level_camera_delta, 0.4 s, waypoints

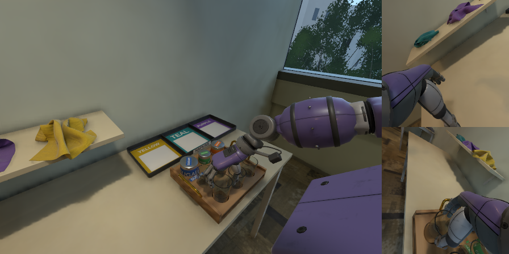R 104 418 364, 0 100 0, -100 0 -4, 55, tips 15 12 124, 24 82 125, 6 82 125, -10 43 56. L -534 318 -172, 0 100 0, 66 0 -75, 96, tips 15 12 123, 21 -106 124, 4 -106 125, -13 -107 122. Base. Head -41 29. Camera 1321, 0 49 87, 100 0 0

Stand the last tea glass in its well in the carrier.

R500510499500500500485t500512499i499494500m500492499r500500500 L500500500 B500500500
